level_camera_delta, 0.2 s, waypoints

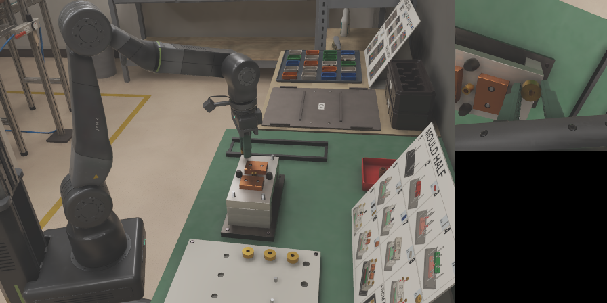R 5 636 1030, 0 100 0, -20 0 98, 26. Camera 742, -4 53 85, 100 7 0

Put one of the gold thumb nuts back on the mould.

R500509499500514500474
